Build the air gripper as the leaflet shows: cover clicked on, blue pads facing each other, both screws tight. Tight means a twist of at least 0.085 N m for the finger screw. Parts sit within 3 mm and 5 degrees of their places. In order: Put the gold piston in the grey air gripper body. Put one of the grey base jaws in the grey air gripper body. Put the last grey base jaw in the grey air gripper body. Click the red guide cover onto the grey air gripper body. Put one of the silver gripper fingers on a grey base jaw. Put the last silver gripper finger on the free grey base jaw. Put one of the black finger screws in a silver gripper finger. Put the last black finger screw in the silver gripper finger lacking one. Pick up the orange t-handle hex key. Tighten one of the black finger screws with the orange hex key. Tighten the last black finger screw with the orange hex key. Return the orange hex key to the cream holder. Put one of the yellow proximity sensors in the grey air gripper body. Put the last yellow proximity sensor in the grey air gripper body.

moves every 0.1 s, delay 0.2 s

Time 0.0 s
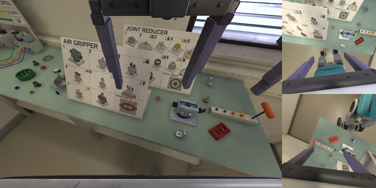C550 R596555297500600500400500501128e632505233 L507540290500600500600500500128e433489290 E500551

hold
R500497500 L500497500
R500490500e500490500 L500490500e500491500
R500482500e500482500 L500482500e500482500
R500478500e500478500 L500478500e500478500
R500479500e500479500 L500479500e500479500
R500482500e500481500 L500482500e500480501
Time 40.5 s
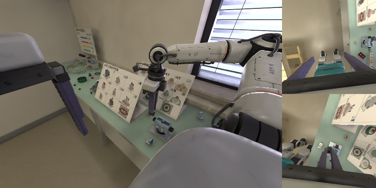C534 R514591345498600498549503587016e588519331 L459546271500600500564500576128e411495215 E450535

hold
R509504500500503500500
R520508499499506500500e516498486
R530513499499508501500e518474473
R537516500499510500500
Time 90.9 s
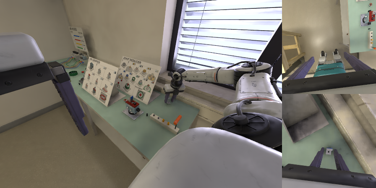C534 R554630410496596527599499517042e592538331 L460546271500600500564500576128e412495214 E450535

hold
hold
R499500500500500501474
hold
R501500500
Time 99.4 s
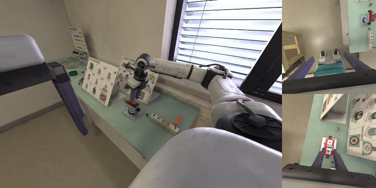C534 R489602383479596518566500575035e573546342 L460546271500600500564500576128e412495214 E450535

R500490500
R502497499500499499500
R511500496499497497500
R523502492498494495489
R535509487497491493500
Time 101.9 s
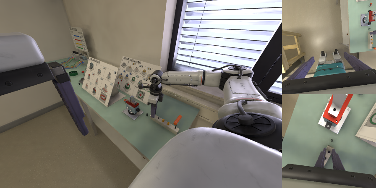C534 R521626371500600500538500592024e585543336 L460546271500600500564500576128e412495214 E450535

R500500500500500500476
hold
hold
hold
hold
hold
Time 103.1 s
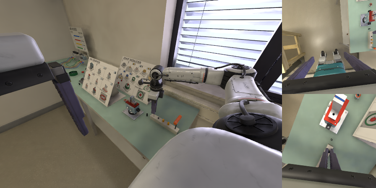C534 R521618371500600500538500592009e586542335 L460546271500600500564500576128e412495214 E450535

hold
hold
R500488501
R498475502
R488466506500503500500
R476463511500507500500
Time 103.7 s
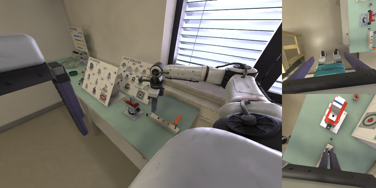C534 R521614371500600500538500592009e586541335 L460546271500600500564500576128e412495214 E450535

R468463515500509499500e464504520
R464466517500509499500e457502520
R461471519500510500500
R458479519500510500500
R455488521501510500500
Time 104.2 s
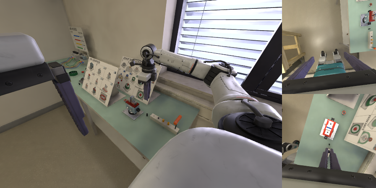C534 R507594378500600500549500587009e572543343 L460546271500600500564500576128e412495214 E450535

R455497521501509500500
R464506517501507500500
R476514513502505500500
R488520508
R495524503
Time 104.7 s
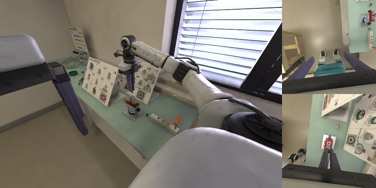C534 R485589388500600498564501577009e544543348 L460546271500600500564500576128e412495214 E450535

R499524501
R500520501
R500511501
R500504500
hold
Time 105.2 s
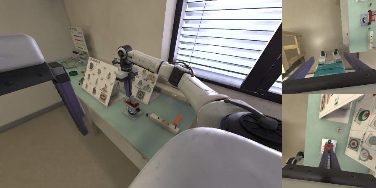C534 R481601390500600500565500576009e541547348 L460546271500600500564500576128e412495214 E450535

hold
R501501499
R502502499
R501504499
R500505500
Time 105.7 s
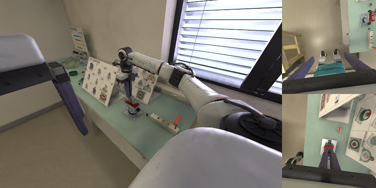C534 R481602390500600500565500576009e542547348 L460546271500600500564500576128e412495214 E450535

hold
R500501500
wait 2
R500501500
R500502500
R500505500
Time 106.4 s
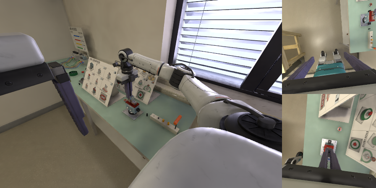C534 R481604390500600500565500576009e542548348 L460546271500600500564500576128e412495214 E450535

R500507500
hold
hold
hold
R501501500500501500515
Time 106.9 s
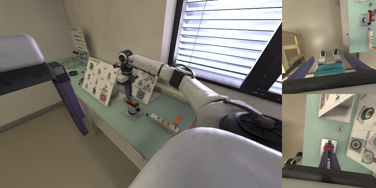C534 R481606390500600500565500576009e542549348 L460546271500600500564500576128e412495214 E450535

R501501500500501500511
R500501500500500500500
R500500500
hold
hold
hold
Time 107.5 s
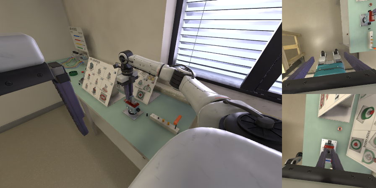C534 R481606390500600500566500575020e543549348 L460546271500600500564500576128e412495214 E450535

hold
R500489500
R501477500500500500504
R507471496500499500500
R516473491500498500500
R529484485500497500500
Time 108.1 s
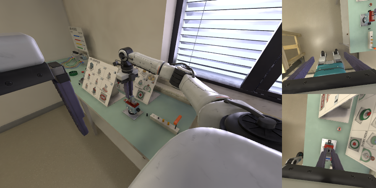C534 R482601390500600500566500575020e543547348 L460546271500600500564500576128e412495214 E450535

R540496480500495500500
R544506477499494500500
R543512477499494500500
R541518478499494500500
R540523479499495499500
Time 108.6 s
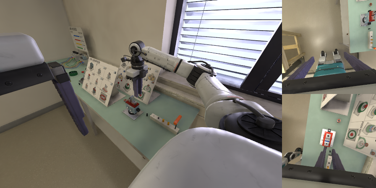C534 R498594381499600501560499580024e563545346 L460546271500600500564500576128e412495214 E450535

R540526479499495499500
R538526480499494500500
R533524482499495500500
R527523485499496500500
R517522491
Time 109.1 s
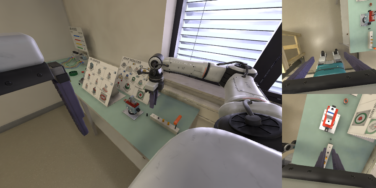C534 R520607370500600501551499586024e587540334 L460546271500600500564500576128e412495214 E450535

R508522496
R503521499
R501518500
R500511500
hold
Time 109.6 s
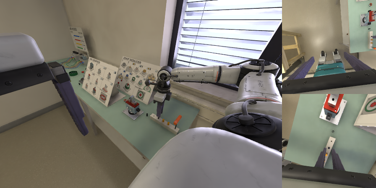C534 R529619365500600500548500588024e594537330 L460546271500600500564500576128e412495214 E450535

hold
hold
R501505500
R502509499
R501511499
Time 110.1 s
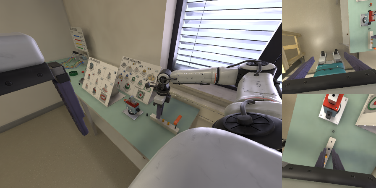C534 R529622365500600500548500588024e593537330 L460546271500600500564500576128e412495214 E450535

R500509499500499500500
R500505500
hold
R500500500
R500500500500500500476
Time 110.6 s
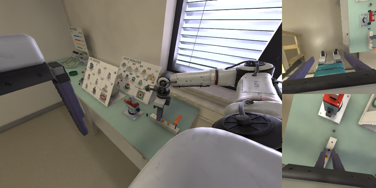C534 R529626365500600500547500588024e593538330 L460546271500600500564500576128e412495214 E450535

hold
hold
hold
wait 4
R500490500
R500479500
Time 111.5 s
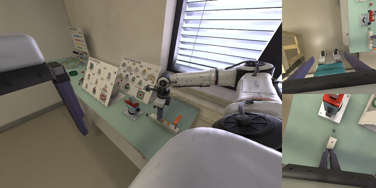C534 R529626365500600500547500588009e593538330 L460546271500600500564500576128e412495214 E450535

R500477500
R500481500
R500489500
R500496500
hold
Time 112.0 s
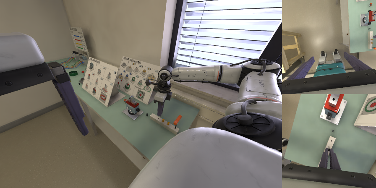C534 R529617365500600501547500588009e594536329 L460546271500600500564500576128e412495214 E450535

hold
R500489500
R497476501500501500500
R487469506500503500500
R474468511500505500500
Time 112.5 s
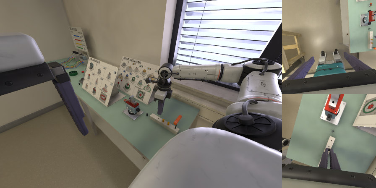C534 R529613365500600501547500588009e595536329 L460546271500600500564500576128e412495214 E450535

R465470515499506499500
R461473517500506499500e459517527
R459474518500507500500e456511524
R459474518501507500500e454505521
R459481518501507500500
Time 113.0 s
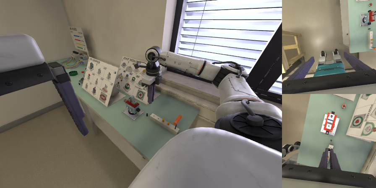C534 R512596372500600500556500583009e581542338 L460546271500600500564500576128e412495214 E450535

R460489518501506500500
R468501514501505500500
R480513509
R491520505501501501500
R498523502
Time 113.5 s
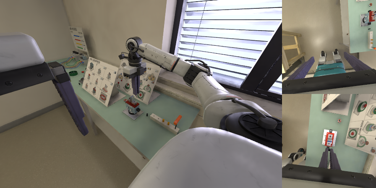C534 R493590381501600500565500576009e557545347 L460546271500600500564500576128e412495214 E450535

R500523500
R500519500
R500511500
hold
hold
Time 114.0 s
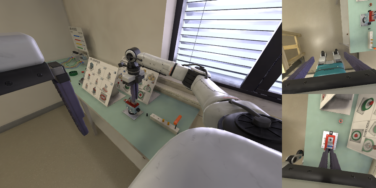C534 R491602382500600500565500576009e556548347 L460546271500600500564500576128e412495214 E450535

hold
R500501499
R500502499
R500504499
R500505500
hold
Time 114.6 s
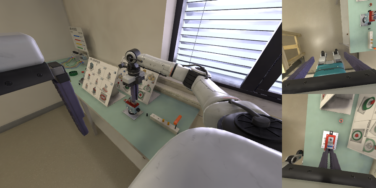C534 R491602381500600500565500576009e557549347 L460546271500600500564500576128e412495214 E450535

R501501500
hold
hold
R500501500
R500502500
R500505500
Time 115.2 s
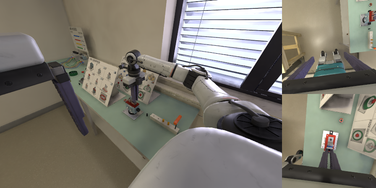C534 R491604381500600500565500576009e557549347 L460546271500600500564500576128e412495214 E450535

R500507500
R500505500
hold
hold
R500501500
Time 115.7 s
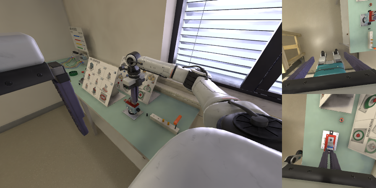C534 R491606381500600500565500576009e557550347 L460546271500600500564500576128e412495214 E450535

R500501500500500500514
R500500500500500500511
hold
hold
hold
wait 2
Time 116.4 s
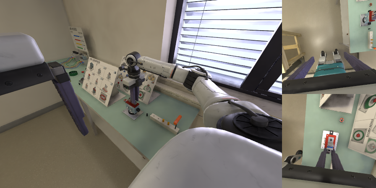C534 R491606381500600500565500576020e557550346 L460546271500600500564500576128e412495214 E450535

hold
R500488500
R502476499500500500540
R513473492500500500540
R527477484500501500540
R538489478500501500540
R544501474499500500540
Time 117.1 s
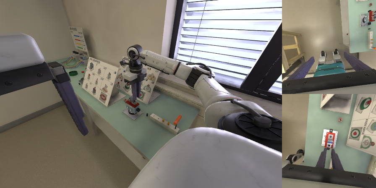C534 R495596379500600501565500576020e559547346 L460546271500600500564500576128e412495214 E450535

R546506473499500499540
R546506472499500499532
R546506472
R547506472
R547506472
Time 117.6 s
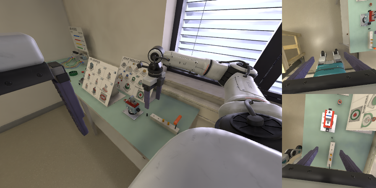C534 R519597365500600501566499575092e585541336 L460546271500600500564500576128e412495214 E450535

R546506472e536477457
R543505474e531481456
R538506477e525484458
R526510484
R513513492
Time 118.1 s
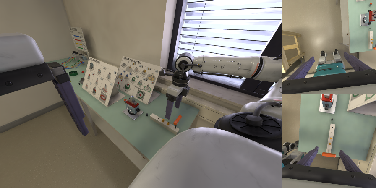C534 R544600350500600501566499575092e607528313 L460546271500600500564500576128e412495214 E450535

R505510498
hold
hold
hold
R500507500
R501515499
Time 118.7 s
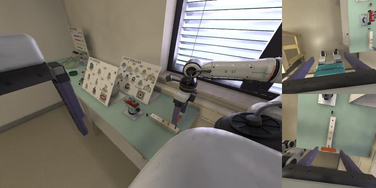C534 R550604347500600500566500575092e611524305 L460546271500600500564500576128e412495214 E450535

R501518499
R500518499
R500517500
R500515500
R500509500
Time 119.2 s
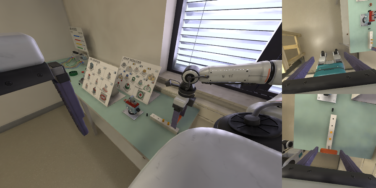C534 R550611346500600500566500575092e610524306 L460546271500600500564500576128e412495214 E450535

hold
hold
R500499500500500500472
hold
R500500500
hold
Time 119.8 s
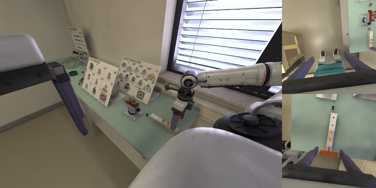C534 R550615346500600500566500575092e610524307 L460546271500600500564500576128e412495214 E450535

hold
hold
hold
R500500500500500500490
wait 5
R500490500
R500479500e505502493
R500477500
R500481500
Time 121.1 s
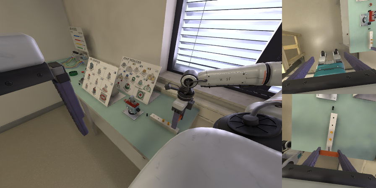C534 R550614346500600500566500575071e610524307 L460546271500600500564500576128e412495214 E450535

R500489500
R500496500
hold
hold
R500488500
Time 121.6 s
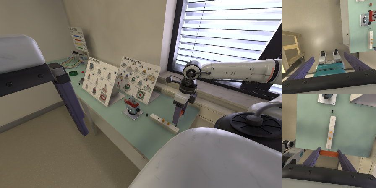C534 R550606346500600500566500575071e611525305 L460546271500600500564500576128e412495214 E450535

R497476501500498500500
R487471508500485500500
R476472516499471500500
R466477522499460500500
R461483525500454500500
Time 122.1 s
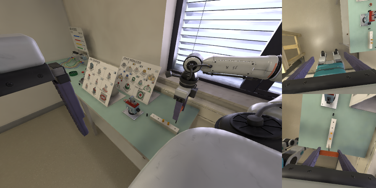C534 R547597348500600501558499581071e610525307 L459546271500600500564500576128e412495215 E450535

R460486525501453500500
R461486525501452500500
R460486525500452500500
R460486526500452500500
R460486526501452500500e452514529
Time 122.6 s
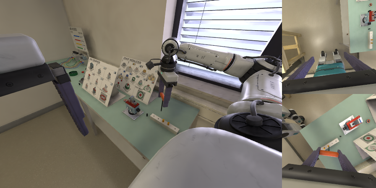C534 R527587361500600500476500597071e593536330 L460546271500600500564500576128e412495214 E450535

R460486525502452500500e452507523
R460486525502452500500e453496519
R460488526501452500500e458482512
R460490527501452501500e458477510
R460494527501453501500e458482506
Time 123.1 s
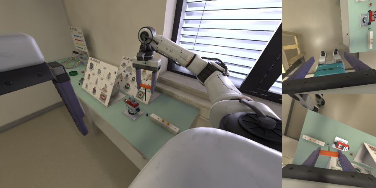C534 R505579375500600499408501539071e566542345 L460546271500600500565500576128e412495214 E450535

R464500525502458501500e460485504
R469505521502464501500e467491501
R481512514502477501500
R492520508501489501500
R498522504
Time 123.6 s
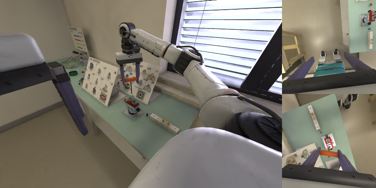C534 R484577388500600498409500458071e543532348 L460546271500600500565500576128e412495214 E450535

R500520501
R500511500
hold
R500500500
hold
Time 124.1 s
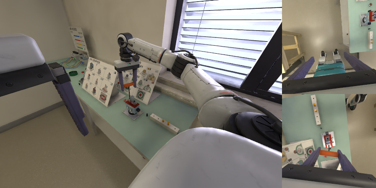C534 R482586390500600499414499450071e542536348 L460546271500600500564500576128e412495214 E450535

hold
R501501500
R501502499501500499500
R501504499
R500506500
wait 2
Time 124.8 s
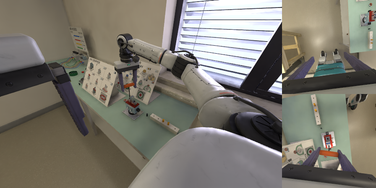C534 R482587389500600500414500450071e543536348 L460546271500600500564500576128e412495214 E450535

hold
R501502500500522500500
R501502500500544500500
R501502500500551500500
R500502500499551500500
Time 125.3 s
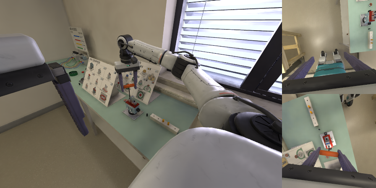C534 R482588389500600500404500471071e543537349 L460546271500600500564500576128e412495214 E450535

R500502500499551500500
R500502500500552500500
R500502500500552500500
R500502500500552500500
R500502500500552500500
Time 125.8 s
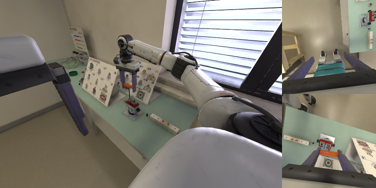C534 R482588389500600500422500563071e543538349 L460546271500600500564500576128e412495215 E450535

R500502500500551500500
R501502500500551500500
R500502500500552500500
R500502500500552500500e502498499
R500502500500552500500
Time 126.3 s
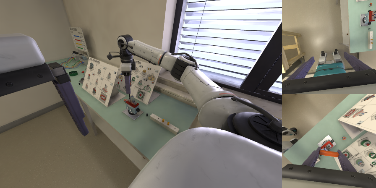C534 R482588389500600500509500600071e543538349 L460546271500600500564500576128e412495214 E450535

R501502500500552501500
R501502500500551500500
R500502501500551500500
R500502500500552500500
R500502500500552500500
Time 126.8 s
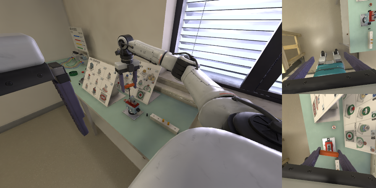C534 R482588389500600500588500547071e543538349 L460546271500600500564500576128e412495215 E450535

R500502500500552500500
R500502501500552500500
R500502501500551500500
R500502500500551500500
R500502500500552500500
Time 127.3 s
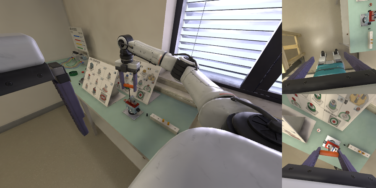C534 R482588389500600500588500452071e543539349 L460546271500600500564500576128e412495215 E450535

R500502501500552500500
R500502501500552500500
R500502500500552500500
R500501500500547500500
R500498501500526500500
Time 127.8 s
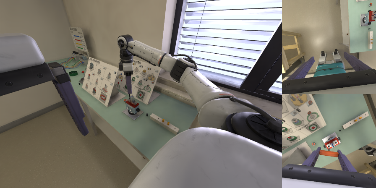C534 R482588389500600500509500400071e542540349 L460546271500600500564500576128e412495215 E450535

R500495501500500500500
R500495500500474500500
R500497500500455500500
R500499500500448499500
R500500500500448500500
